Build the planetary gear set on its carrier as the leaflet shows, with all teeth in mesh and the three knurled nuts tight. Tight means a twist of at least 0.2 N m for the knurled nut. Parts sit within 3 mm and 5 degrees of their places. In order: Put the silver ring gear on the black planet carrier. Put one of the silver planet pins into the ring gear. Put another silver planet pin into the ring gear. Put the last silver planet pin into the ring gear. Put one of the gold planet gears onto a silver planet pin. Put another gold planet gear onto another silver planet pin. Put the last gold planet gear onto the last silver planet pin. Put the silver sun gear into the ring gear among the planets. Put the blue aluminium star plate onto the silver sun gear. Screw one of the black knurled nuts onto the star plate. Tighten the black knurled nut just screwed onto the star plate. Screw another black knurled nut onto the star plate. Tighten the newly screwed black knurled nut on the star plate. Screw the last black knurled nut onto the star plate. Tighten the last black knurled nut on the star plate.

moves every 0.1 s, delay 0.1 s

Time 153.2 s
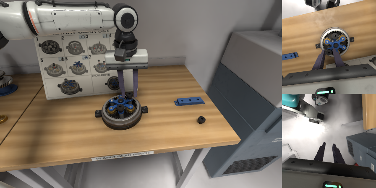C541 R595579252500600500528499596030e630524186 L489586348500600500402500482033e421516316 E522540

L500500500500447500500
L500500500500447500500
L500500500500446499500e501493498
L500500500500446499500
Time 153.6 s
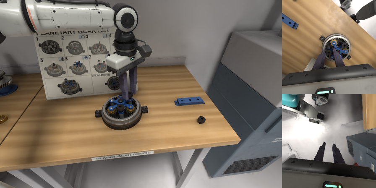C541 R594579252500600500528500596030e630524187 L489586348500600500446500416033e421514315 E522540

L500500500500450500467
L500500500500469500500
L500500500500494500500e501496499
L500500499500522500500
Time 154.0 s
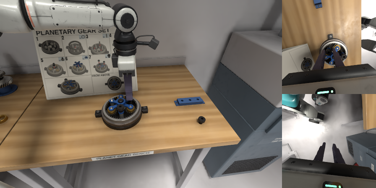C541 R595579252500600500528500596030e630524186 L489586348500600500511500401025e421512315 E522540

L500500499500543500500
L500500499500552500500
L500500499500555500500e499505501
L500500499500555500500
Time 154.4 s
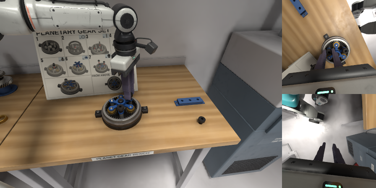C541 R595579252500600500528500596030e630524186 L489587348500600500460501409025e421513315 E522540

L500500499500555501500
L500500498500555501500e500505502
L500500498499555500500
L499500498499555501500
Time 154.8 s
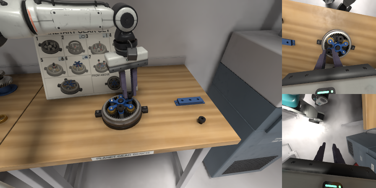C541 R595578252500600500528500596030e630524186 L489586348500600501405501468025e421515316 E522540

L499500498499555501500e500504501
L499500498499555501500
L499500498500554501500
L499500498500554501500e500504501
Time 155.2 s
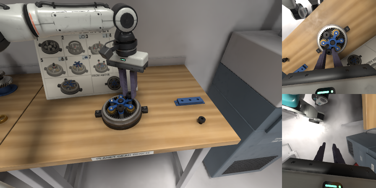C541 R594579252500600500528500596030e630524186 L489587348500600500412500548025e421518316 E522540

L499500498500555501500
L499500499500555501500
L499500499500555501500e500503501
L498500499500555501500
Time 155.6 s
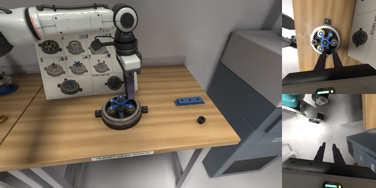C541 R595579252500600500528500596030e630524186 L489586348500600500475500597025e420520317 E522540

L498500499500555501500
L499500499500555501500e499503500
L499500499500554501500
L499500500500554501500
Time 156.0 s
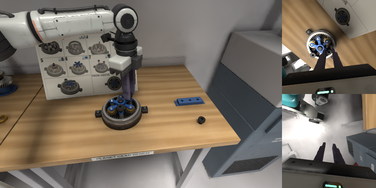C541 R594579252500600500528500596030e630524186 L489587348500600500554500584025e420522317 E522540

L499500500500555500500e498503500
L499500500500555500500
L499500500500554500500
L499500500500553500500e499502500
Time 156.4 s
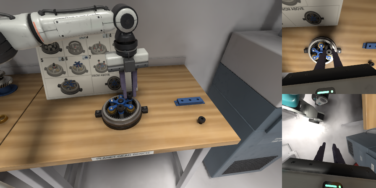C541 R595579252500600500528500596030e630524186 L489587348500600500599500517025e420523318 E522540

L499500500500554500500
L499500500500554500500
L500500500500550500500
L500500500500531500500e500499500
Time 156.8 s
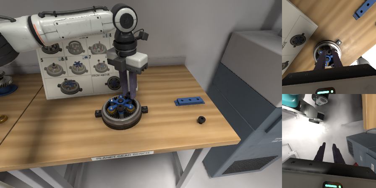C541 R594579252500600500528500596030e630524186 L489587348500600500579500439025e420525318 E522540

hold
hold
L500500500501500500500
hold
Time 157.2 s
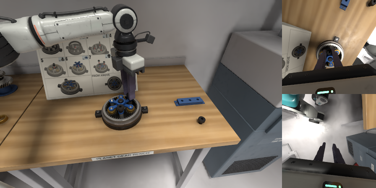C541 R595579252500600500528500596030e630524186 L489587348500600500560500420025e420525318 E522540

hold
L500500500500500500510
L500500500500496500508
L500500500500477500500
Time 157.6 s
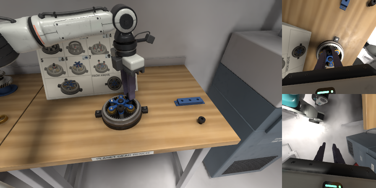C541 R595579252500600500528500596030e630524186 L489587348501600500560500420025e420525318 E522540

L500500500500457500500
L500500500500448500500e500496499
L500500500500447500500
L500499500500446500500
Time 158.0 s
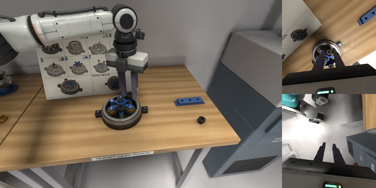C541 R595579252500600500528500596030e630524186 L489587348500600500596500472033e420524318 E522540

L500499500500446500500e500495499
L500500500500446500500
L500500500500446500500
L500501500500446500500e500496499
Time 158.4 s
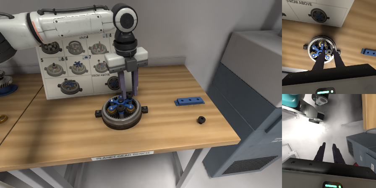C541 R595579252500600500528499596030e630524187 L489587348500600500586500552033e420523318 E522540

L500500500500447500500
L500499499500447500500
L500500500500446500500e500495499
L500500500500446500500
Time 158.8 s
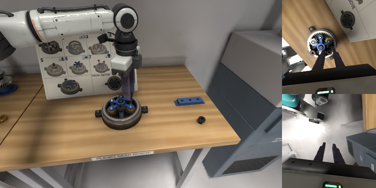C541 R595579252500600500528500596030e630524186 L489587348500600500521500598033e420522317 E522540

L500500500500446500500
L500500500500446499500e501495499
L500500500500446499500
L500500499500447500500
